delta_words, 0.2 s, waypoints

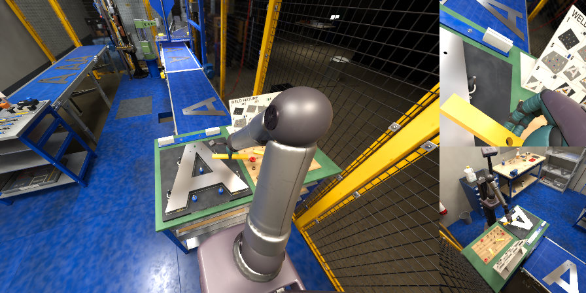R 58 625 529, 1 100 -4, 4 4 100, 20, tips 15 28 124, 23 63 126, 6 63 125, -10 43 56, -22 42 51. Base. Camera 764, 0 72 69, 100 0 0

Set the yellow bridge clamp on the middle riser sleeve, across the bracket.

R left 120 near 30 tipnear 1 ccw 15 tipleft 1 close 15t503529489i498484494m499487494r500500500l500500500 B501500500
